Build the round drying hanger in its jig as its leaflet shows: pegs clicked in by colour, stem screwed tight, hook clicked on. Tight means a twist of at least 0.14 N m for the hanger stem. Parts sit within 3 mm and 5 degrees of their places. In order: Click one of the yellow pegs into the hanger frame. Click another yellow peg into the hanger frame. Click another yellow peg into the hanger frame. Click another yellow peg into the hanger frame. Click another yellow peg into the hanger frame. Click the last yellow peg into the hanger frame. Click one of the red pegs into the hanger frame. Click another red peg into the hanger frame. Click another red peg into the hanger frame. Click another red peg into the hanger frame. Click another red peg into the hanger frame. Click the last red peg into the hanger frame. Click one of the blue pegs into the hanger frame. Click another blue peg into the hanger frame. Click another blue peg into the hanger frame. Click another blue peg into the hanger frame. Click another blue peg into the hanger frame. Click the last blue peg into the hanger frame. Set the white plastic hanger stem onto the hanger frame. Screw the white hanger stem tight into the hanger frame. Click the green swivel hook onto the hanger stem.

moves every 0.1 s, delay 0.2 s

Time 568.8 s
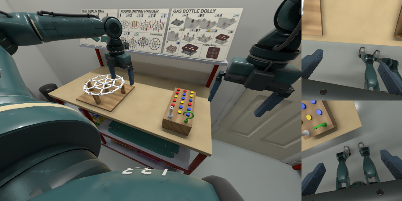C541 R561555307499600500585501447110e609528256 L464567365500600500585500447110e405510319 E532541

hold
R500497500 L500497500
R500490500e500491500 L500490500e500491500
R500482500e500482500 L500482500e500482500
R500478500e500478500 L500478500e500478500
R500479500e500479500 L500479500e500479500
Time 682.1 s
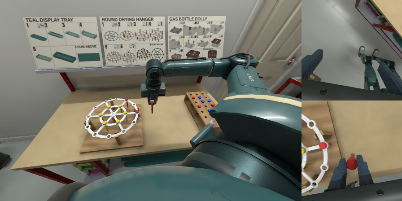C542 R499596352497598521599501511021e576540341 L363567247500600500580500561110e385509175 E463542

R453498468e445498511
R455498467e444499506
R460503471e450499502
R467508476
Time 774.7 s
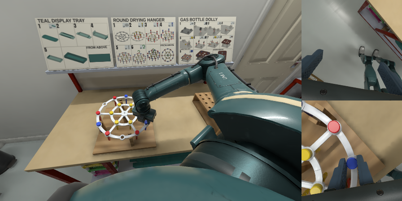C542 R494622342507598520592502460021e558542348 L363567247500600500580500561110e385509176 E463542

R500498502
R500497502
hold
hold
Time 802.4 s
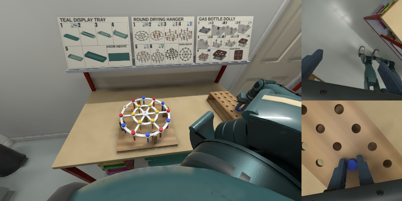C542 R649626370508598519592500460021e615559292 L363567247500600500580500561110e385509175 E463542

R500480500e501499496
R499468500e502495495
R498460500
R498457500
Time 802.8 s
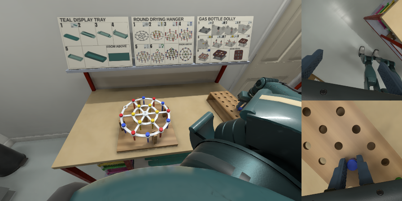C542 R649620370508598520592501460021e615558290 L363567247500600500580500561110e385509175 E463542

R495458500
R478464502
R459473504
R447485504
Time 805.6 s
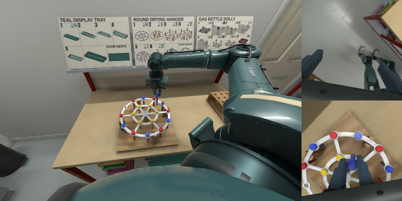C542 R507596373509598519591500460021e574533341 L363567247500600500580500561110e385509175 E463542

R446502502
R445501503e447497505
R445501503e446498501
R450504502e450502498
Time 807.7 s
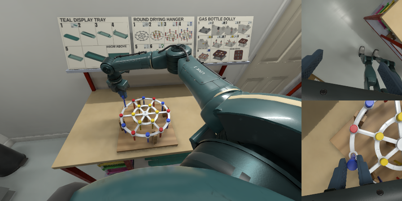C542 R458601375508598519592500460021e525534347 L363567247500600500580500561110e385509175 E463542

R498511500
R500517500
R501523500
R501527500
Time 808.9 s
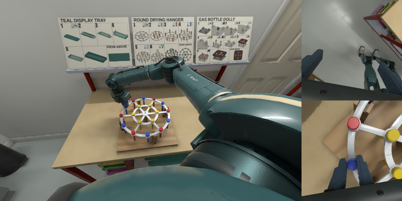C542 R458621375508598519592500460021e522544346 L363567247500600500580500561110e385509176 E463542

hold
R501502501
R502497501
R502495501
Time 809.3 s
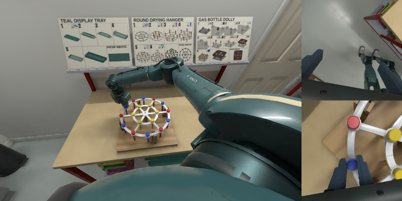C542 R458622375508598519592500460021e522545346 L363567247500600500580500561110e385509176 E463542

hold
hold
hold
R502500501
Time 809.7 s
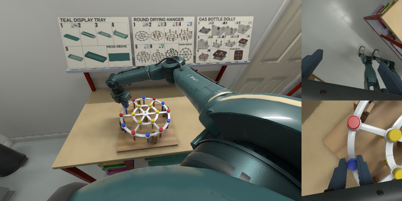C542 R458621375507598520592501460021e523544346 L363567247500600500580500561110e385509175 E463542

R502502501500500499514
R502502501500500499511
R501501501
hold
R500498500500499500500
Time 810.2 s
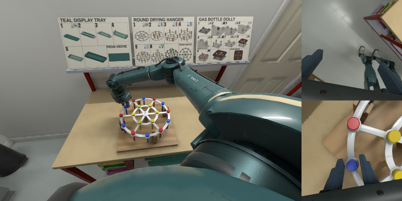C542 R458622375508598520592501460032e523545346 L363567247500600500580500561110e385509175 E463542

R500491499500498500500
R501481499500497500508
R503469499499491500500
R506461499498484501500e518479504
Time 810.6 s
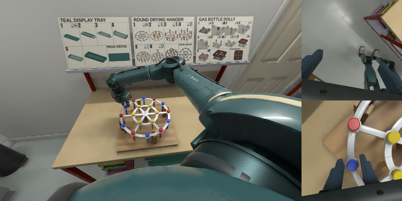C542 R458620375508598520592501461032e523544346 L363567247500600500580500561110e385509175 E463542

R519460498498482501500e532476504
R532466497498481500500
R544480494498481499500
R550491492498482500500
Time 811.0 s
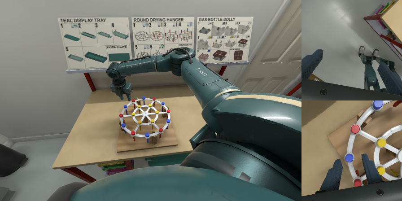C542 R464603374502598519599501483040e537533348 L363567247500600500580500561110e385509175 E463542

R553499491498482500500
R553500491498481499500
R552500490498481499500e555501485
R552500490498482499500
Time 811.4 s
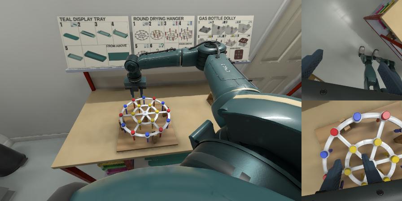C542 R485598371497599517599501511040e562533346 L363566247500600500580500561110e385509175 E463542

R551501490498482499500
R552502490498481499500
R553502490498481499500
R553502491498482499500
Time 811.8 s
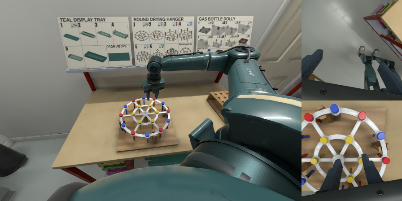C542 R505599367494599514594501535040e579535339 L363567247500600500580500561110e385509175 E463542

R554502490498482498500
R554501489498481498500
R555499488499481498500
R555498489499481498500
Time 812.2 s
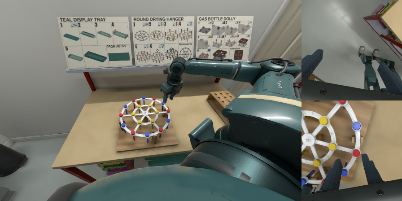C542 R528600362492599509581501559040e599541324 L363567247500600500580500561110e385509175 E463542

R555499490499481498500e523514457
R552501492499481498500e518514460
R552500492498481498500e514512463
R553498493498482498500
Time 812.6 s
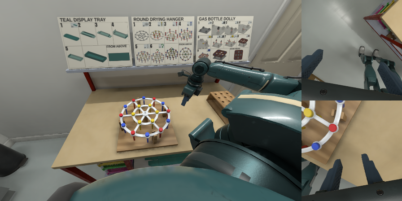C542 R554599357492600505558500581040e614548300 L363567247500600500580500561110e385509175 E463542

R553498493499482498500
R554499492500481498500
R554499492500481498500e505504472
R555499492500481498500e503504476
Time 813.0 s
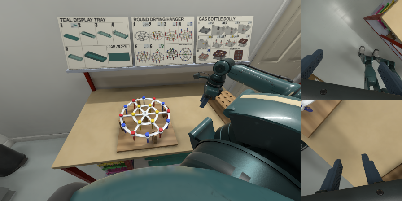C542 R574599354493600502537501593040e617551289 L363567247500600500580500561110e385509175 E463542

R555501493500481498500e502502480
R555502493499480497500e502498483
R554501493500480497500e501498488
R553499493500481498500
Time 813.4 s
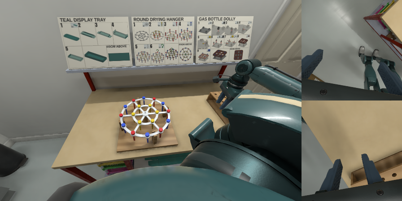C542 R598599351495600500510501599040e619552278 L363567247500600500580500561110e385509175 E463542

R553500491500481498500
R552501490501481498500
R548502493501481498500
R543504495501482498500
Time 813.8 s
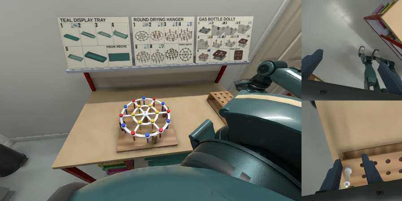C542 R621599347498600498482501598040e619551273 L363567247500600500580500561110e385509175 E463542

R530507498500485498500
R518509498500488498500e500503502
R507507499
hold
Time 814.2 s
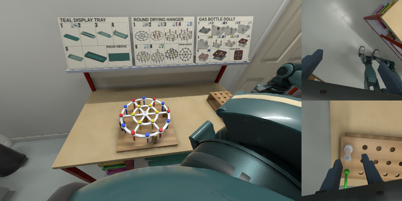C542 R639601345500600499456501590040e619549272 L363567247500600500580500561110e385509175 E463542

R500500500
R500500500500499500500
hold
hold
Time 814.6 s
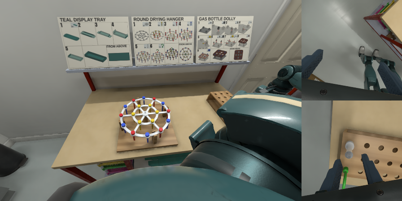C542 R641602344501600499452501588040e619550272 L363567247500600500580500561110e385509175 E463542

hold
hold
hold
R499500501
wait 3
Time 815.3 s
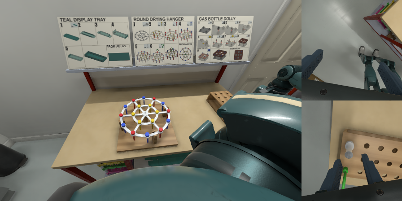C542 R640602344501600499452501588040e619550272 L363567247500600500580500561110e385509175 E463542

R499509498
R498520497
R499532497
R499540498
R500538499e497514499
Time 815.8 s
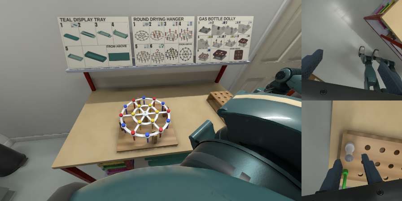C542 R640608344501600499452501588040e619552272 L363567247500600500580500561110e385509175 E463542

R501529499
R500519500
R500511500
R501505500
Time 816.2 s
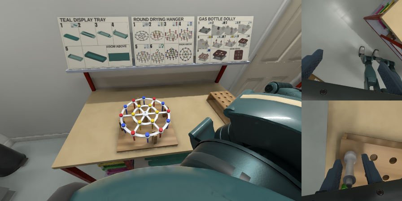C542 R640622343501600499452501588040e618556272 L363567247500600500580500561110e385509175 E463542

hold
hold
R499500500500500500461
hold
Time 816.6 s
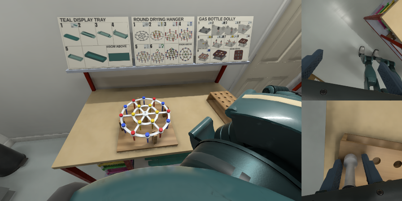C542 R640625343501600499452501588040e618557272 L363567247500600500580500561110e385509175 E463542

R500500500
hold
hold
hold
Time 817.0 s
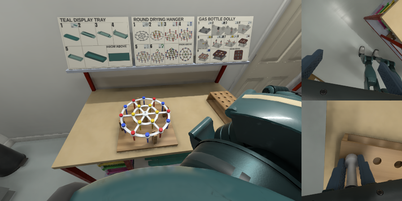C542 R640625343501600499452502588024e618557272 L363567247500600500580500561110e385509175 E463542

R500499501
R500494501
R500486502
R498477501501496500500
R494470500501491500500
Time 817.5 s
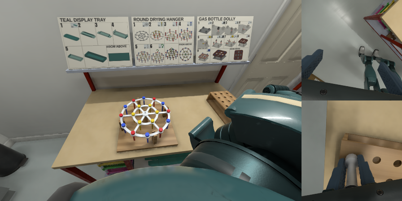C542 R640623343501600499452502588024e618556272 L363567247500600500580500561110e385509175 E463542

R482469500500486500500
R468472502499483500500e501494496
R458481504499482500500
R453490506500481500500
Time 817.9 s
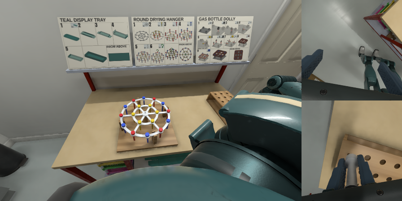C542 R632610344502600500436501577024e619552270 L363567247500600500580500561110e385509176 E463542

R450497505500481501500
R449501504499481501500e500500508
R450501506499481500500e500500512
R451500508500481500500e499501518
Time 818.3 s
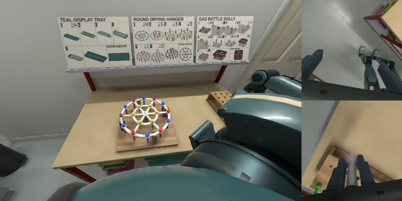C542 R611607346502600500417501556024e619551271 L363567247500600500580500561110e385509175 E463542

R451501507500482501500
R450502506500481501500
R450502506500481500500
R449501506500481500500e495496531
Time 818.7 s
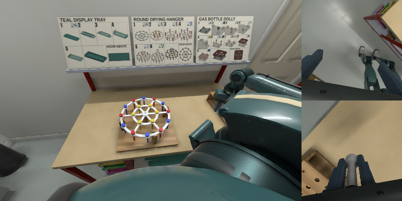C542 R593607349502600500406502534024e619551277 L363567247500600500580500561110e385509175 E463542

R449500506499481501500e494498532
R449500506499481501500e491496536
R448500506500481500500e488495539
R447499505500481500500
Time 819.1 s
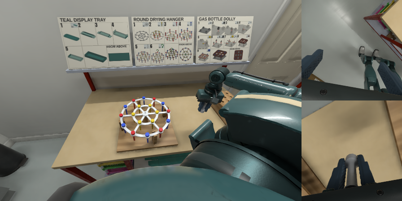C542 R571608352502600500400502506024e617549290 L363567247500600500580500561110e385509175 E463542

R447500504500481501500
R449501502500482501500
R450500503500481500500
R451499505500481500500
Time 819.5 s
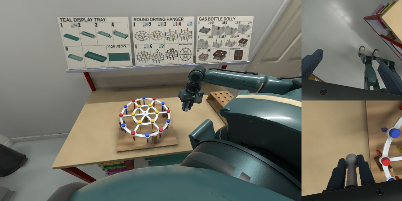C542 R548608354502600500403502478024e610545308 L363567247500600500580500561110e385509175 E463542

R449498506500481501500
R448499506500482501500
R449500505500482500500
R448501504500481500500e457491531
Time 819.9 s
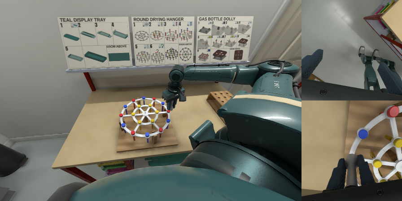C542 R524608356502600501414502449024e593540330 L363567247500600500580500561110e385509175 E463542

R448501504500481501500e455490527
R450501503500482501500
R457505503500482500500
R466509504500481500500
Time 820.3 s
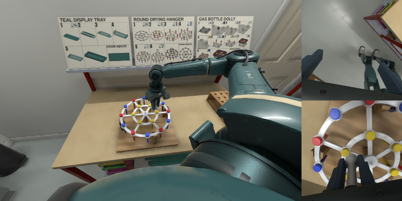C542 R502608358501600501432501427024e573536342 L363567247500600500580500561110e385509175 E463542

R480511504500485501500
R491511503500489501500
R498507502501494501500
hold
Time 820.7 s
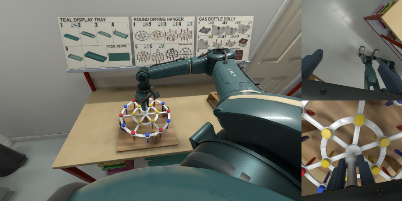C542 R492613359501600500450501413024e563538346 L363567247500600500580500561110e385509175 E463542

R500500499
hold
R500500500500500500504
R501503499
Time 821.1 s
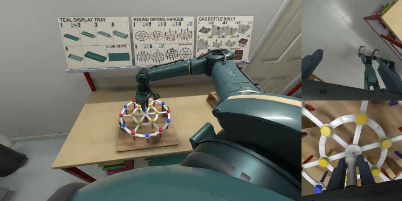C542 R491613359500600501452501412024e563538346 L363567247500600500580500561110e385509175 E463542

R501506498
R500506498
R499504499
R500506500
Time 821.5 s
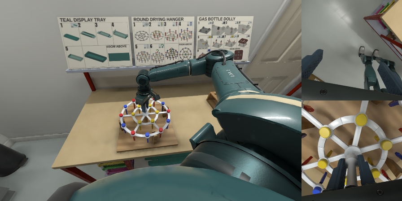C542 R492615359501600501452501412024e563538346 L363567247500600500580500561110e385509175 E463542

R501509500
R501510500
R501513500499503499500
R501513500499518499500e495502501
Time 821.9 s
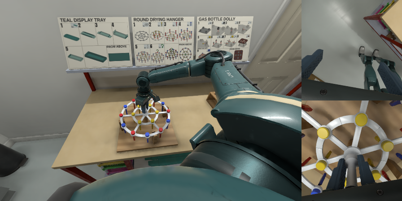C542 R491616359500600502452502412024e562539346 L363567247500600500580500561110e385509176 E463542

R502512499499535499500e496502501
R502504502500547500504
R502503502501554500500
R502503502500556499500e501500499
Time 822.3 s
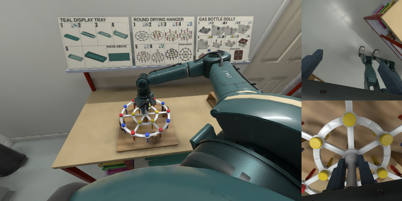C542 R491619359501600500425501434024e561540346 L363567247500600500580500561110e385509176 E463542

R502503503500557499500
R502503503501557499500
R502503503501557500500e499501500
R502503503500557499500
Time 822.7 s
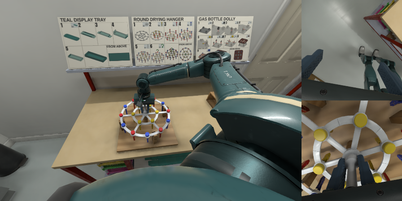C542 R491619359501600500400501509024e562540347 L363567247500600500580500561110e385509176 E463542

R503502502500557499500
R503502502501557499500e501501501
R503502501501557499500
R502502501500556500500
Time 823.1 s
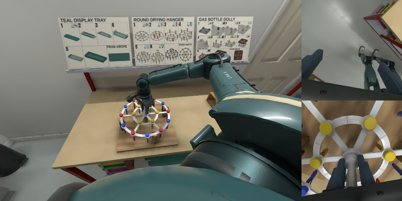C542 R492619358501600499440501580024e562541346 L363567247500600500580500561110e385509176 E463542

R502503501500556500500e501500500
R502503501500557500500
R502503501500557499500
R502503501500557499500e499501501
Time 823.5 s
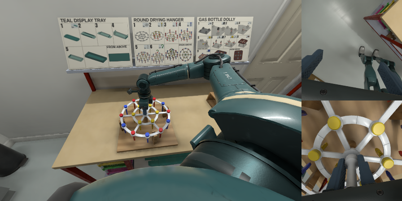C542 R492620358500600499517501598024e562542346 L363568247500600500580500561110e385509176 E463542

R502503501500556499500
R502503501500556499500
R502503501500557500500e502500500
R502502501501557500500
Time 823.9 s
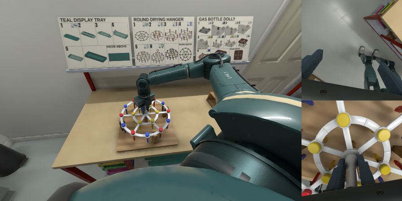C542 R492619358499600499589501545024e562542346 L363567247500600500580500561110e385509176 E463542

R502502501500556499500
R502502501500557499500
R502502501500557499500e501500500
R502502501500557499500
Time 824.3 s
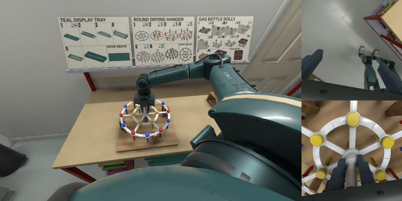C542 R491619358499600500597501474024e562542346 L363567247500600500580500561110e385509176 E463542

R502502501500555499500
R502502501500545499500e501500500
R502502501500533499500
R502502502500518499500
